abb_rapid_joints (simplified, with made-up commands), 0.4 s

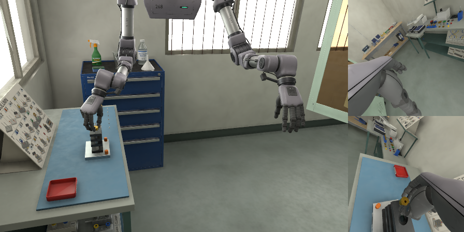R joints -7 3 91 -16 -51 33, 440 -328 151, 1 1 -100, 90 -43 1, 19, tips 15 29 124, 22 63 125, 5 63 125, -12 43 56, -28 40 51. L joints 21 21 78 22 -63 -5, 593 425 269, 0 0 -100, -100 0 0, 96, tips 15 12 123, 26 -105 124, 5 -106 125, -16 -106 122, -40 -102 103. Torso joints 777. Base. Camera 1528 0 703, -91 2 -41, 0 100 3
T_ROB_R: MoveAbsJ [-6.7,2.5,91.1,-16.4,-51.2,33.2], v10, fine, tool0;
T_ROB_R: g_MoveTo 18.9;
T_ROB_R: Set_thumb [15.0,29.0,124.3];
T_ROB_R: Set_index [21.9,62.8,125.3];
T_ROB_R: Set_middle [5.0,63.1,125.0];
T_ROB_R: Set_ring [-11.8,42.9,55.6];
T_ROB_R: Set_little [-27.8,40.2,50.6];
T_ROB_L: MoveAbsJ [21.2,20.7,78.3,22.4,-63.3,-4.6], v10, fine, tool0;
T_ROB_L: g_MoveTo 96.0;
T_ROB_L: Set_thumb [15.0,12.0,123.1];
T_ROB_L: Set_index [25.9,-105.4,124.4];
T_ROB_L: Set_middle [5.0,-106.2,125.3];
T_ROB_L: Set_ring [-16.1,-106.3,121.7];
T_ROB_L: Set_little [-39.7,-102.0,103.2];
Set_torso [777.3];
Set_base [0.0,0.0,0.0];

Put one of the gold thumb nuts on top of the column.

T_ROB_R: MoveAbsJ [-6.5,2.5,89.2,-16.9,-49.5,33.9], v30, fine, tool0;
T_ROB_R: g_MoveTo 4.0;
T_ROB_R: Set_thumb [17.0,46.4,119.0];
T_ROB_R: Set_index [20.9,54.8,123.0];
T_ROB_R: Set_middle [5.0,54.6,121.9];
T_ROB_R: Set_ring [-11.6,42.1,56.2];
T_ROB_R: Set_little [-27.4,39.6,51.0];
Set_base [0.2,0.0,0.0];
